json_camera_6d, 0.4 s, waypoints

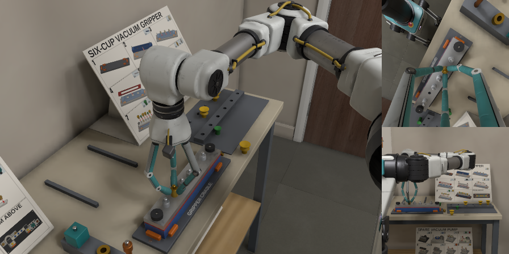R -39 136 815, 2 82 58, -88 -26 40, 13, tips 0 -14 199, 10 6 199, -11 6 199. Base. Camera 659, -2 -81 -59
{"arm": {"position": [-0.039, 0.136, 0.815], "rotation": [-0.477, 0.514, -0.713, -0.879, -0.264, 0.398], "gripper": 0.013, "thumb": [0.000, -0.014, 0.199], "index": [0.010, 0.006, 0.199], "middle": [-0.011, 0.006, 0.199]}, "base": [0.000, 0.000, 0.000]}

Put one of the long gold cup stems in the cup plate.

{"arm": {"position": [-0.039, 0.136, 0.815], "rotation": [-0.485, 0.518, -0.705, -0.874, -0.272, 0.402], "gripper": 0.008, "thumb": [0.000, -0.013, 0.199], "index": [0.009, 0.005, 0.199], "middle": [-0.011, 0.006, 0.200]}, "base": [0.000, 0.000, 0.000]}
